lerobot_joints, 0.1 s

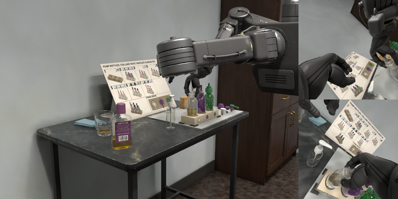R joints 113 10 -120 119 63 -75 124, 443 11 140, 0 0 -100, 99 -15 0, 28, tips 11 19 104, 20 59 105, 5 60 105, -8 36 48, -18 35 43. L joints 79 77 -93 135 8 -17 74, 474 138 222, 48 -43 -77, -57 51 -64, 14, tips 13 -26 105, 17 -53 105, 4 -53 106, -11 -53 102, -23 -55 92. Torso joints 652. Base. Camera -310 1153 397, 65 -73 -20, -75 -66 -1
{"right_j1.pos": 112.8, "right_j2.pos": 9.8, "right_j3.pos": -119.6, "right_j4.pos": 118.8, "right_j5.pos": 63.3, "right_j6.pos": -75.1, "right_j7.pos": 124.1, "right_grip.pos": 34, "right_thumb_x.pos": 11.5, "right_thumb_y.pos": 19.3, "right_thumb_z.pos": 104.1, "right_index_x.pos": 20.2, "right_index_y.pos": 59.4, "right_index_z.pos": 105.1, "right_middle_x.pos": 5.0, "right_middle_y.pos": 59.6, "right_middle_z.pos": 105.2, "right_ring_x.pos": -8.4, "right_ring_y.pos": 35.9, "right_ring_z.pos": 47.7, "right_little_x.pos": -18.3, "right_little_y.pos": 35.2, "right_little_z.pos": 42.8, "left_j1.pos": 79.1, "left_j2.pos": 76.6, "left_j3.pos": -92.9, "left_j4.pos": 134.5, "left_j5.pos": 7.6, "left_j6.pos": -17.4, "left_j7.pos": 73.9, "left_grip.pos": 18, "left_thumb_x.pos": 12.7, "left_thumb_y.pos": -25.7, "left_thumb_z.pos": 104.9, "left_index_x.pos": 17.5, "left_index_y.pos": -52.6, "left_index_z.pos": 105.1, "left_middle_x.pos": 3.6, "left_middle_y.pos": -52.9, "left_middle_z.pos": 105.5, "left_ring_x.pos": -10.9, "left_ring_y.pos": -52.6, "left_ring_z.pos": 101.7, "left_little_x.pos": -23.2, "left_little_y.pos": -54.7, "left_little_z.pos": 91.7, "t1.pos": 652.0, "forward.pos": 0.0, "left.pos": 0.0, "turn_left.pos": 0.0}

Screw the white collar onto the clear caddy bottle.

{"right_j1.pos": 114.5, "right_j2.pos": 11.6, "right_j3.pos": -120.8, "right_j4.pos": 120.5, "right_j5.pos": 61.1, "right_j6.pos": -70.3, "right_j7.pos": 119.1, "right_grip.pos": 38, "right_thumb_x.pos": 11.5, "right_thumb_y.pos": 17.3, "right_thumb_z.pos": 104.1, "right_index_x.pos": 20.2, "right_index_y.pos": 61.4, "right_index_z.pos": 105.1, "right_middle_x.pos": 5.0, "right_middle_y.pos": 61.6, "right_middle_z.pos": 105.2, "right_ring_x.pos": -8.5, "right_ring_y.pos": 35.9, "right_ring_z.pos": 46.6, "right_little_x.pos": -18.7, "right_little_y.pos": 35.7, "right_little_z.pos": 42.1, "left_j1.pos": 78.8, "left_j2.pos": 76.7, "left_j3.pos": -92.7, "left_j4.pos": 134.6, "left_j5.pos": 7.2, "left_j6.pos": -17.4, "left_j7.pos": 74.2, "left_grip.pos": 18, "left_thumb_x.pos": 12.6, "left_thumb_y.pos": -25.8, "left_thumb_z.pos": 104.9, "left_index_x.pos": 17.5, "left_index_y.pos": -52.5, "left_index_z.pos": 105.1, "left_middle_x.pos": 3.6, "left_middle_y.pos": -53.0, "left_middle_z.pos": 105.6, "left_ring_x.pos": -10.9, "left_ring_y.pos": -52.5, "left_ring_z.pos": 101.8, "left_little_x.pos": -23.3, "left_little_y.pos": -55.1, "left_little_z.pos": 91.7, "t1.pos": 652.7, "forward.pos": 0.0, "left.pos": -0.1, "turn_left.pos": 0.0}
